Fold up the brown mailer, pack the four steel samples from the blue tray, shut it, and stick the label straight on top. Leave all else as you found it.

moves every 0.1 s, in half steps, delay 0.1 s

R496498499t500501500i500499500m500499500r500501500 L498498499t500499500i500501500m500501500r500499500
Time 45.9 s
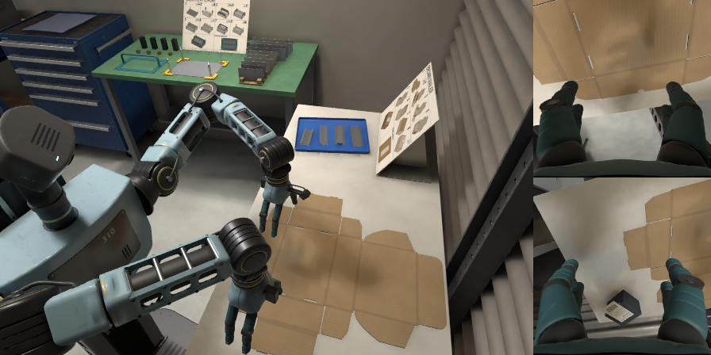C542 R483664333500600500548500588112t519434631i519566631m481566631r481434631e413607300 L496685417500600500452500412112t519566631i519434631m481434631r481566631e447626476

R500502500t500512500i500488500m500488500r500512500 L502498501t500488500i500512500m500512500r500488500
R508504501 L507498504
R510506501t500511500i500489500m500489500r500511500 L511498506t500489500i500511500m500511500r500489500
Rt500511499i500490499m500490499r500510499 Lt500489500i500511500m500511500r500489500
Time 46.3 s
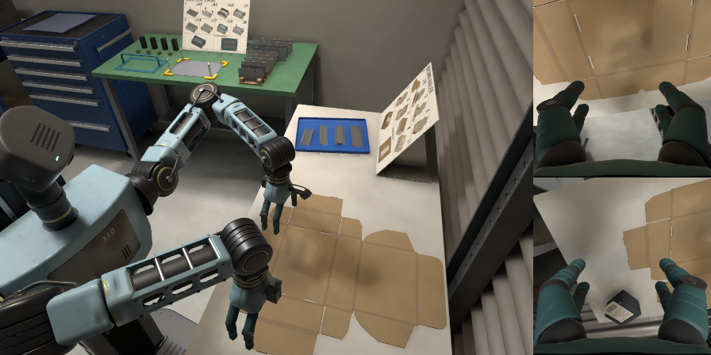C542 R484665333500600500548500588092t519446631i519555632m481555632r481445632e414608301 L497685417500600500452500412093t519554631i519445631m481445631r481555631e448626475

Rt500511500i500489500m500489500r500511500 Lt500489500i500511500m500511500r500489500
Rt500511500i500489500m500489500r500511500 Lt500489500i500511500m500511500r500489500
Rt500512500i500489500m500489500r500511500 Lt500489500i500511500m500511500r500489500
Rt500512500i500489500m500489500r500511500 Lt500489500i500511500m500511500r500489500
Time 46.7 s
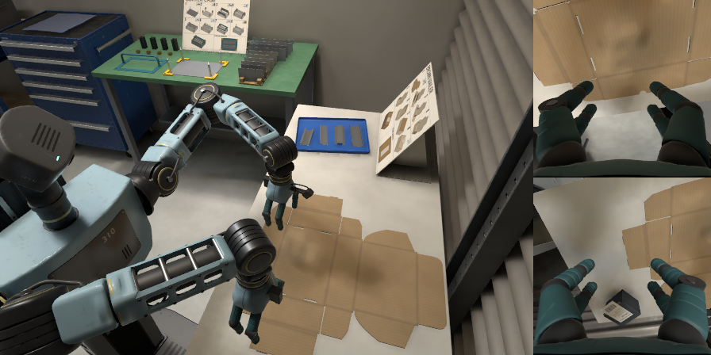C542 R484665333500600500548500588067t519460631i519543631m481543631r481457631e414609302 L498685417500600500452500412068t519541631i519457631m481457631r481543631e448627475

Rt500512500i500489500m500489500r500511500 Lt500489500i500511500m500511500r500489500
Rt500512500i500488500m500488500r500512500 Lt500495500i500511500m500511500r500489500
R496500499t500512500i500488500m500488500r500512500 L496498501t500495500i500505500m500505500r500495500
R494498498t500512500i500488500m500488500r500512500 L494496500t500496500i500505500m500505500r500495500
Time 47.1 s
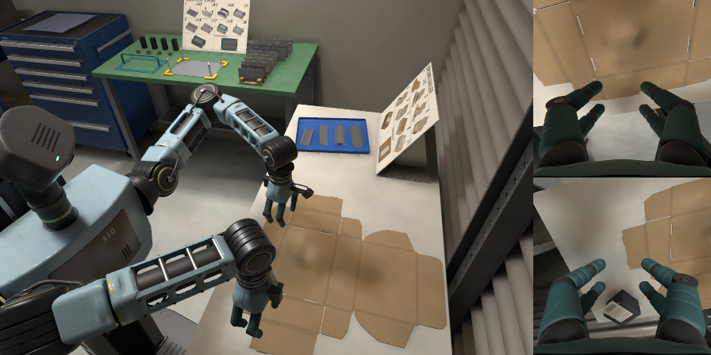C542 R484665333500600500548500588039t519475631i519530632m481530632r481470632e414609302 L498685417500600500452500412047t519531631i519469632m481469632r481531632e448627475

Rt500506500i500487500m500487500r500513500 Lt500494499i500507499m500507499r500493499
Rt500506500i500494500m500494500r500506500 Lt500488496i500518495m500518495r500482495
Ri500494500m500494500r500506500 Lt500500499i500501500m500501500r500499500
Rt500505499i500494498m500494498r500506498 Lt500503501
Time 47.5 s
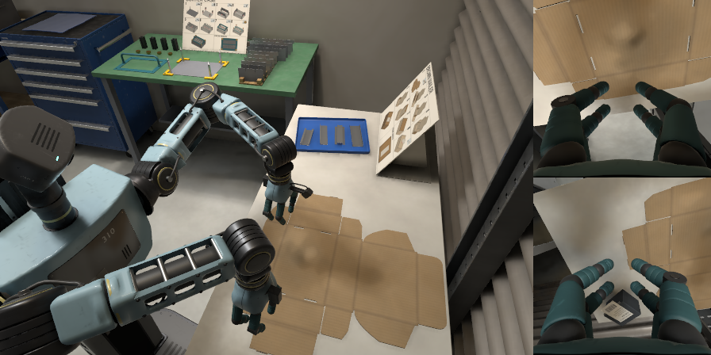C542 R484665333500600500548500588021t519482631i519520632m481520632r481480632e414608301 L498685417500600500452500412028t519522629i519478630m481479630r481521630e448626475

Rt500509497i500485495m500485495r500515495
R496498499t500499500i500498500m500498500r500502500
R496488499t500497501i500502501m500502501r500498501e502490501 L496486499e503490499
R496470499e502474501 L496470499e503474499
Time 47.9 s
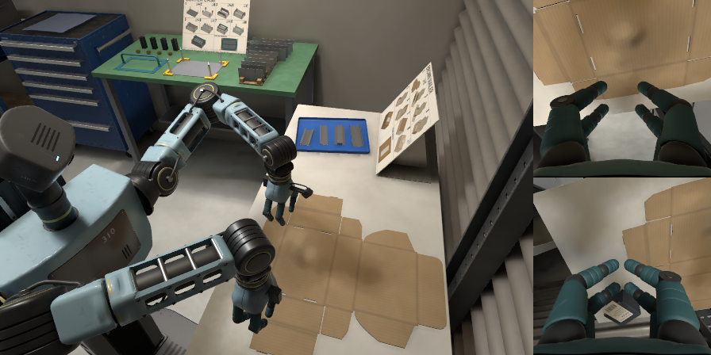C542 R484665333500600500548500588008t519487630i519511630m481511630r481489630e414608301 L498685417500600500452500412039t519528631i519472631m481472631r481528631e448626475

R496454499e501458503 L498452499e503456499
R496446499e501450503 L498446499e503450499
R496450499e503452503 L498450499e503452499
R498466499e504466501 L496466499e501466498
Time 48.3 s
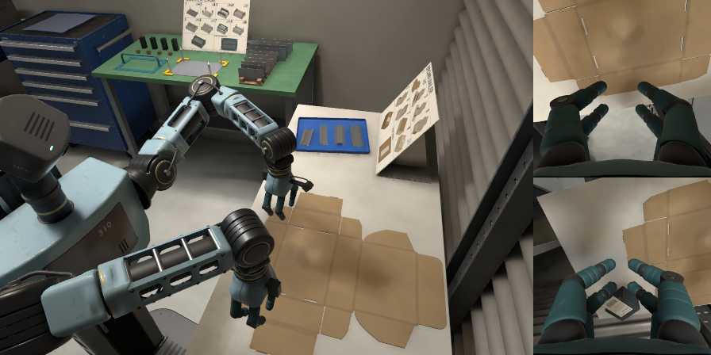C542 R484657333500600500548500588015t519484631i519516631m481516631r481484631e414601301 L498676417500600500452500412040t519528631i519472631m481472631r481528631e448619475

Le502484501
hold
hold
hold
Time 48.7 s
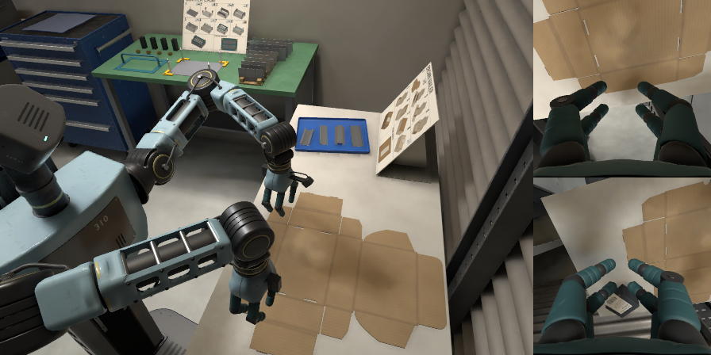C542 R484655333500600500548500588016t519484631i519516631m481516631r481484631e414598301 L498675417500600500452500412040t519528631i519472631m481472631r481528631e448616475

hold
B499503501
B496511502
B492521504
B489531506
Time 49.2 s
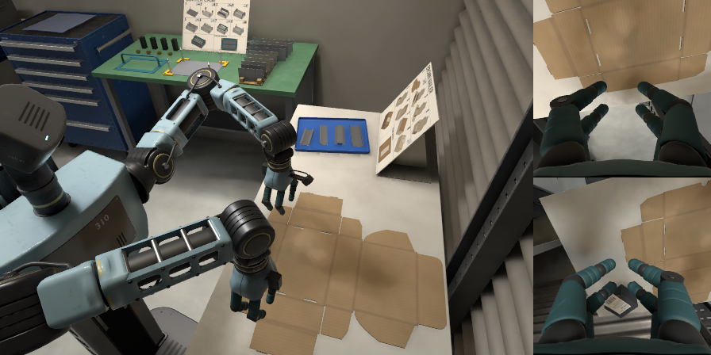C542 R485655337500600500548500588016t519484631i519516631m481516631r481484631e415598306 L498674421500600500453500412040t519528631i519472631m481472631r481528631e448616480

B486540508
B483548510
B480553511
B479557512
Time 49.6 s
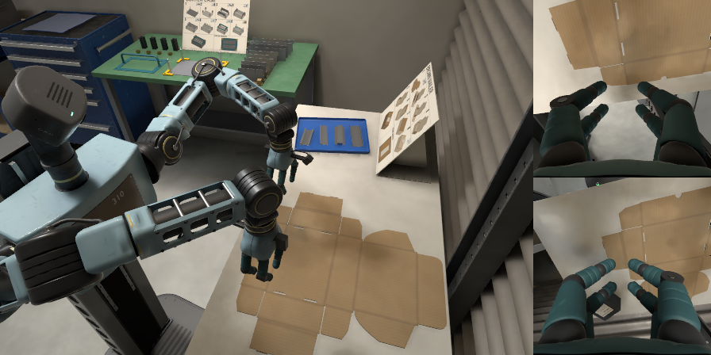C542 R489655361500600500545500589016t519484631i519516631m481516631r481484631e420598327 L500675445500600500455500411040t519528631i519472631m481472631r481528631e448616502

B479559512
B479558512
B479556511
B481552511
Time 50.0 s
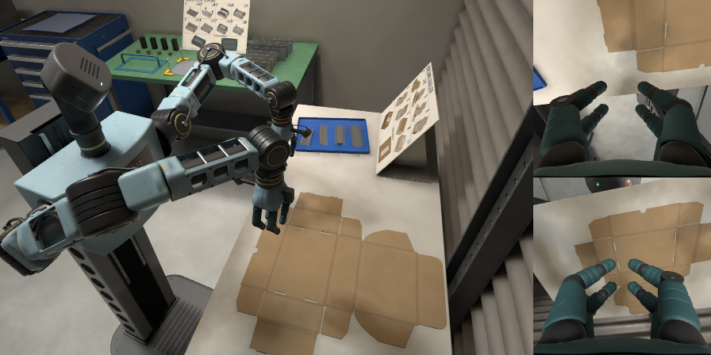C542 R493655390500600500542500591016t519484631i519516631m481516631r481484631e425598354 L501675475500600500458500409040t519528631i519472631m481472631r481528631e447616530

B483546510
B486538508
B489530506
B493520504
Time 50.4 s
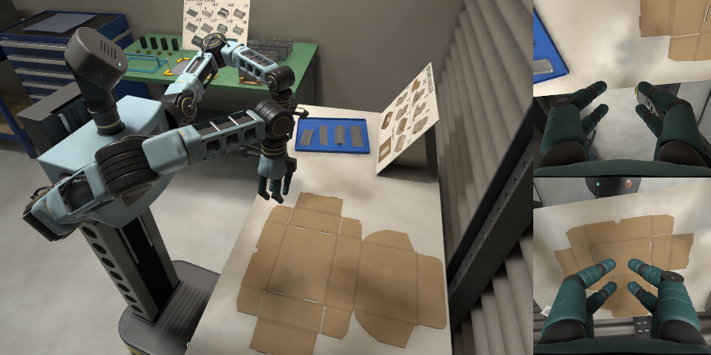C542 R495655411500600500540500592016t519484631i519516631m481516631r481484631e428598372 L501675496500600500460500408040t519528631i519472631m481472631r481528631e446616549

B497510502
hold
hold
hold
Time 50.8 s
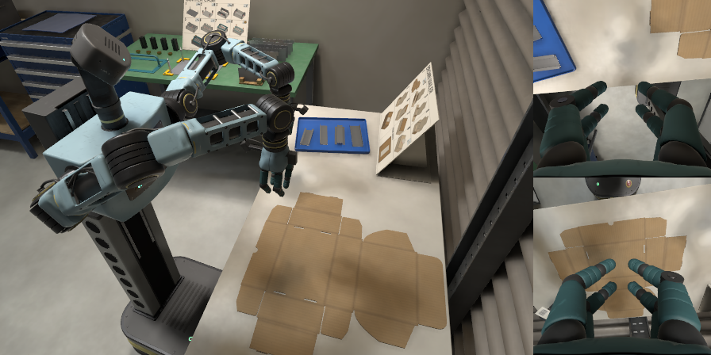C542 R496655413500600500540500592016t519484631i519516631m481516631r481484631e429598375 L501675499500600500461500408040t519528631i519472631m481472631r481528631e446616552

hold
hold
hold
hold
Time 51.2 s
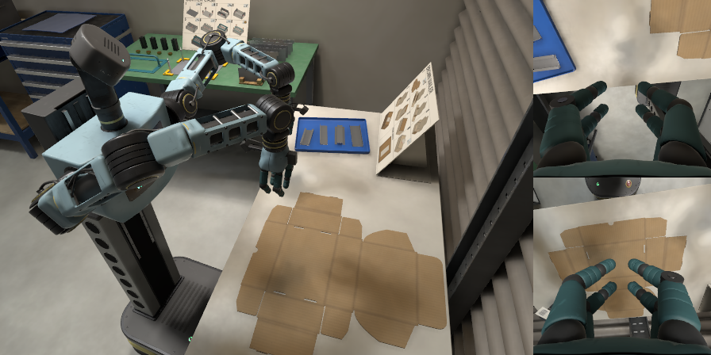C542 R496655414500600500540500592016t519484631i519516631m481516631r481484631e429598375 L501675499500600500461500408040t519528631i519472631m481472631r481528631e446616552

hold
hold
L502500501496492499500
L511500499492478499500e503514503
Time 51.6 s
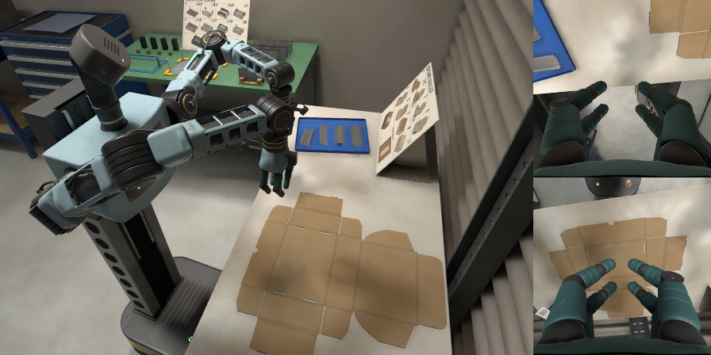C542 R496655413500600500540500592016t519484631i519516631m481516631r481484631e429598375 L501675499500600499461499408040t519528631i519472631m481472631r481528631e446616552

L523502495484458499500e506530506
L535506490476438503500e512548508
L547510485467416506500e514560509
L559514481460398513500e522572505
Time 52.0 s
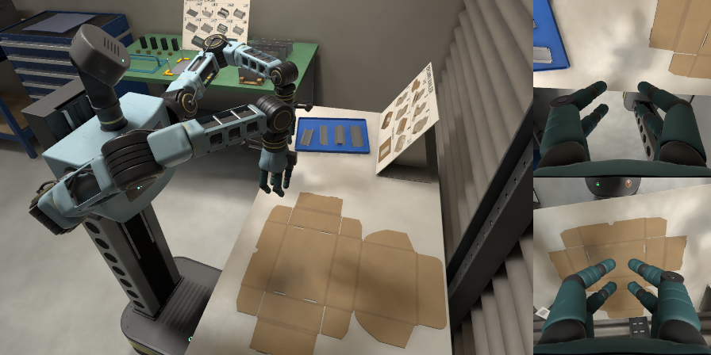C542 R496655413500600500540500592016t519484631i519516631m481516631r481484631e429598375 L507676497500599488491488401040t519528631i519472631m481472631r481528631e447622553

L569518474456382520500e527578500
L577524461452372531500
L585528449451364543500e548590480
L588530433449362555500e557590466
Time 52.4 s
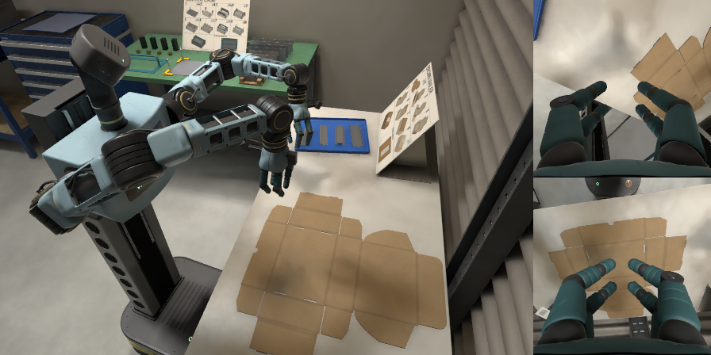C542 R496655414500600500540500592016t519484631i519516631m481516631r481484631e429598375 L519679492502593463558469425040t519528631i519472631m481472631r481528631e453636552

L591530418450364564500e566580452
L590528401454368573500e574568437
L586522387460376580500e578558424
L579516376465384583500e579542416
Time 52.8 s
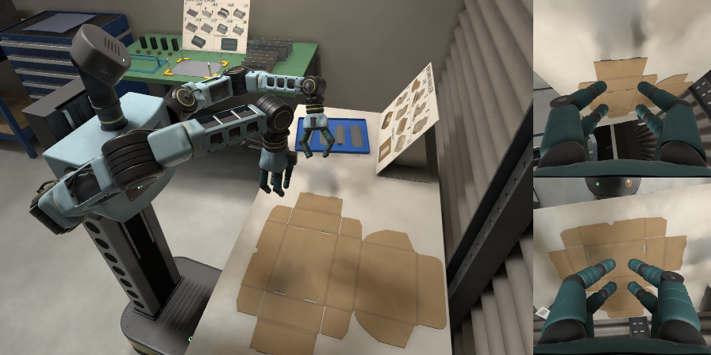C542 R496655414500600500540500592016t519484631i519516631m481516631r481484631e429598375 L534684477503581442599491494040t519528631i519472631m481472631r481528631e464648543

L572508372472394581500e574526412
L563500373478404577500e568512412
L554492381482414570500e561502414
L545488390486424563500e550492421
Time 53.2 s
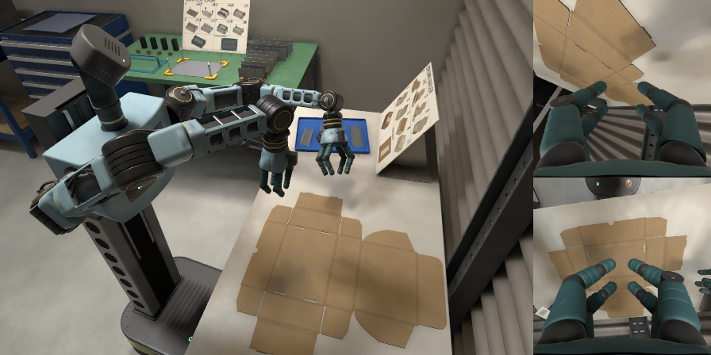C542 R496655413500600500540500592016t519484631i519516631m481516631r481484631e429598375 L545685456503574433581537545040t519528631i519472631m481472631r481528631e475652529

L536484405491436554500e542488427
L529482423495448542500e534484437
L521484441497460530500e523488453
L512486462498474520500e514488469
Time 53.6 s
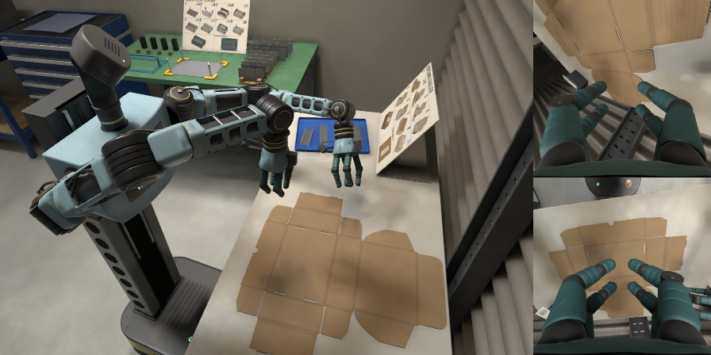C542 R496655413500600500540500592016t519484631i519516631m481516631r481484631e429598375 L551682443505572431550558564040t519528631i519472631m481472631r481528631e482649518

L505492478
L501494492499494504500
hold
hold
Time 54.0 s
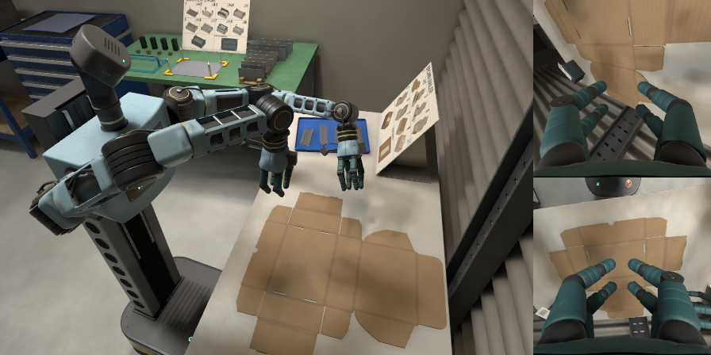C542 R496655414500600500540500592016t519484631i519516631m481516631r481484631e429598375 L552682440506572431543561567040t519528631i519472631m481472631r481528631e482648516

L496498499
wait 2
R499500497500496500500
R502500494501488498500
R507500492501476496500
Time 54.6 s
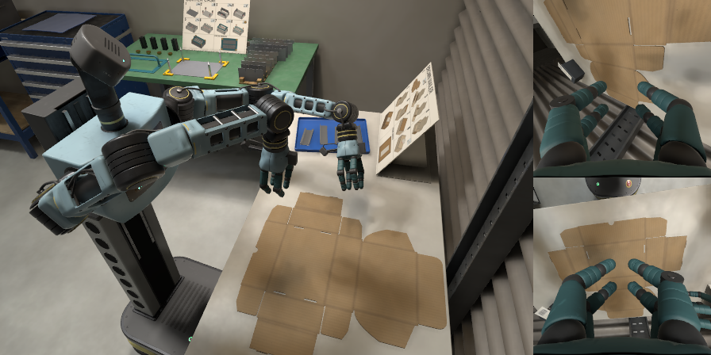C542 R496655413500600500538500593016t519484631i519516631m481516631r481484631e429599375 L552682440506572431543561567040t519528631i519472631m481472631r481528631e482648516

R513502485502462494500
R519502481504448493500
R525504474503436490500
R531506468502426488500
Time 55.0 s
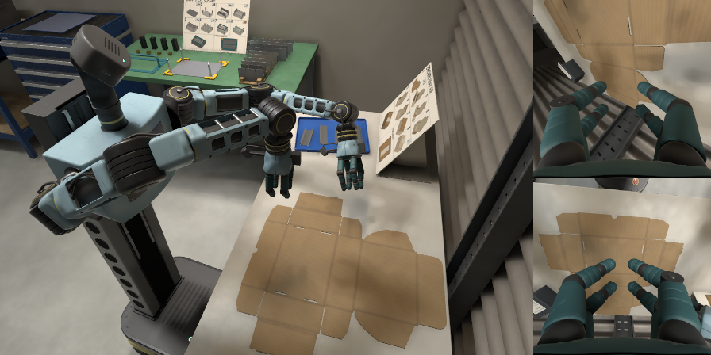C542 R499655411502600502518498598016t519484631i519516631m481516631r481484631e429600374 L552682440506572431543561567040t519528631i519472631m481472631r481528631e482648516

R535508461500416485500e512534468
R540510454499406483500e513538464
R543514444496398480500e513542458
R546518435493392477500e509544457
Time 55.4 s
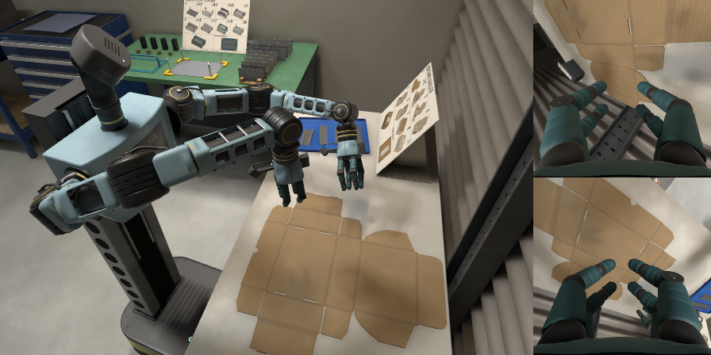C542 R506657404510599505463499593016t519484631i519516631m481516631r481484631e432606367 L552682440506572431543561567040t519528631i519472631m481472631r481528631e482648516

R546520427489388476500e509546457
R545524418484386476500e507550458
R545528409479384474500e507550458
R543534403474384475500e501556456
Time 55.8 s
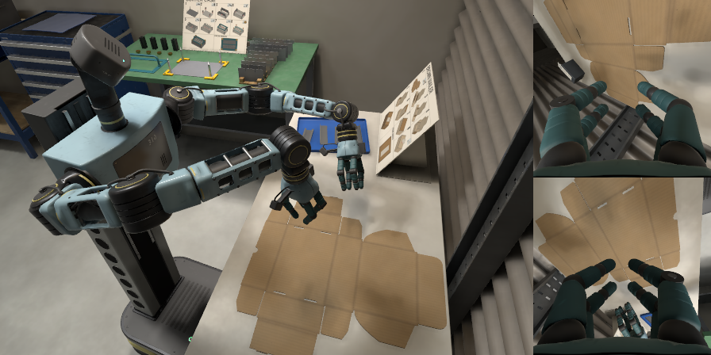C542 R514661391518598507416512552016t519484631i519516631m481516631r481484631e432613360 L552682440506572431543561567040t519528631i519472631m481472631r481528631e482648516

R539538397470384476500e501554458
R532542391465386478500e498554460
R527544387462390480500e494554460
R522548385459394483500e491556462
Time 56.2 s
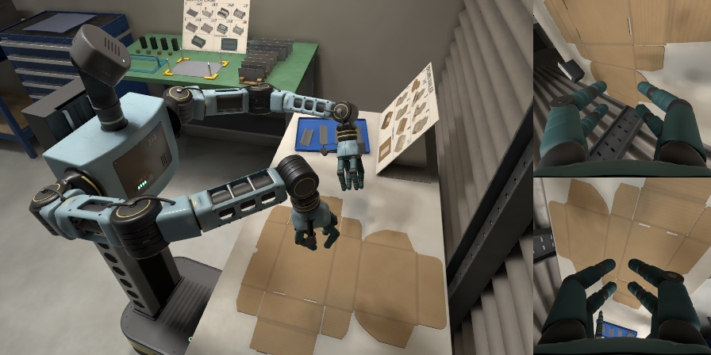C542 R521668374526596505404527488016t519484631i519516631m481516631r481484631e432622353 L552682440506572431543561567040t519528631i519472631m481472631r481528631e482648516

R513550385458400487500e489554463
R508550387459406489500e489548467
R503548392460412494500e486544472
R496546398461420496500e489540476
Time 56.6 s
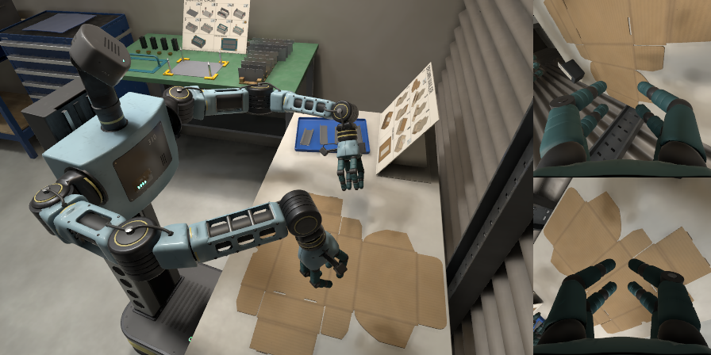C542 R524676356531595500428523435016t519484631i519516631m481516631r481484631e430630347 L552682440506572431543561567040t519528631i519472631m481472631r481528631e482648517

R492544407463430499500e488540477
R490540419466440500500e489536482
R488534431472450502500
R488528444477460501500
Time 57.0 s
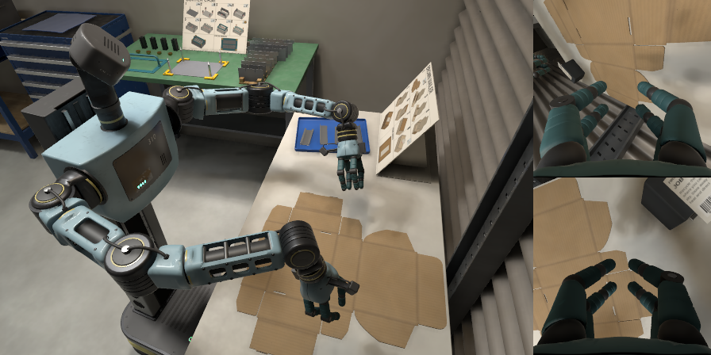C542 R523682343532594494454510412016t519484631i519516631m481516631r481484631e428634343 L552682440506572431543561567040t519528631i519472631m481472631r481528631e482648517

R490520457482470503500
R492512472489480503500
hold
R495500494498496499500
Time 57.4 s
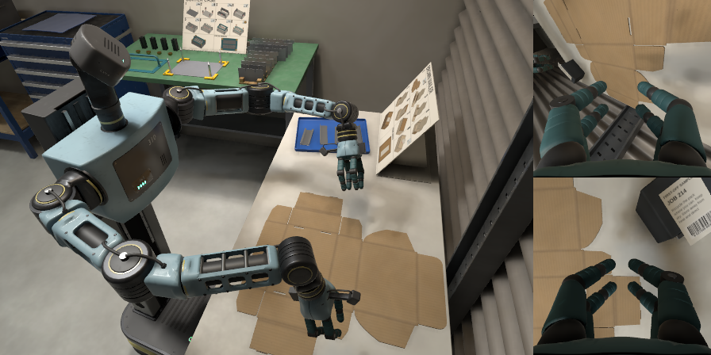C542 R522686336532594490470500405016t519484631i519516631m481516631r481484631e427637342 L552682440506572431543561567040t519528631i519472631m481472631r481528631e482648517

hold
hold
hold
R499524502 L499524497
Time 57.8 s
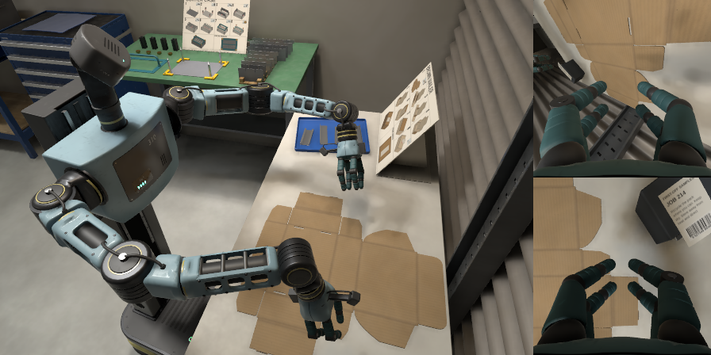C542 R522686336533594490471500404016t519484631i519516631m481516631r481484631e427637341 L552682440506572431543561567040t519528631i519472631m481472631r481528631e482648517

R502554501 L500554494
R506594502 L501592492501498498500
R510616501500498500500 L502614488
R508612501 L501612492
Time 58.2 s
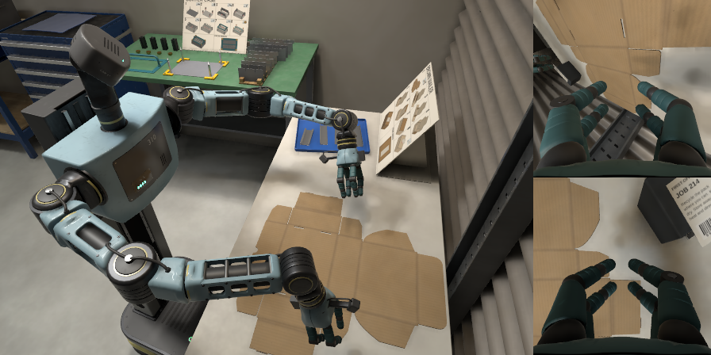C542 R523698336532594491471500404016t519484631i519516631m481516631r481484631e428642344 L553694439506572431543560567040t519528631i519472631m481472631r481528631e482653515

R504594501498498499500 L498594493
R500568500 L497570497
R497552501 L495552496
R496542501 L497540497
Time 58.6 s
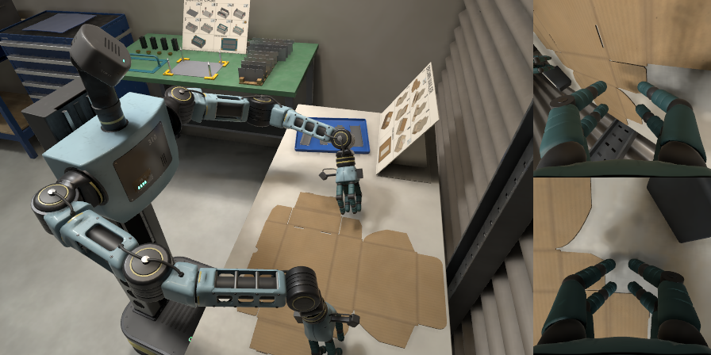C542 R524711336532594490472500404016t519484631i519516631m481516631r481484631e430648348 L553707438507572431543560567040t519528631i519472631m481472631r481528631e482658512

R497536503 L496536499
R495524503 L496524499
hold
hold
